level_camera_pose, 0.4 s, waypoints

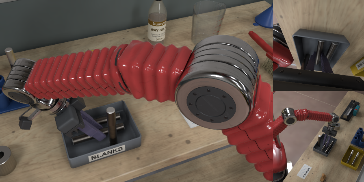R -108 650 510, 47 86 18, -36 0 93, 22. Camera 672, 0 69 72, 100 0 0
R473663377547586518464500593022

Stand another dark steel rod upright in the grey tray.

R473661378546587518464500593012
